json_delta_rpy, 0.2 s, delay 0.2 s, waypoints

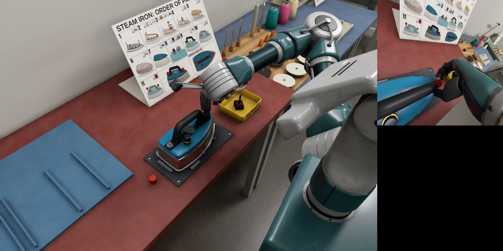R 418 -248 105, 0 0 -100, 55 -83 0, 28, tips 15 25 124, 24 68 125, 6 68 125, -10 41 61, -22 40 56. Base. Camera 113 308 707, 38 -57 -72, -83 -56 0

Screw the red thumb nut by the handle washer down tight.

{"arm": {"position": {"x": 0.1, "y": 0.2, "z": -0.3}, "rotation": {"roll": 0.1, "pitch": 0.2, "yaw": 15.7}, "thumb": {"thumb_x": 0.0, "thumb_y": 0.4, "thumb_z": 0.0}, "index": {"index_x": 0.7, "index_y": 0.4, "index_z": 0.0}, "ring": {"ring_x": 0.1, "ring_y": -1.3, "ring_z": 4.1}, "little": {"little_x": 1.0, "little_y": -1.0, "little_z": 3.0}}, "base": {"forward": 0.1, "left": 0.0, "turn_left": 0.0}}
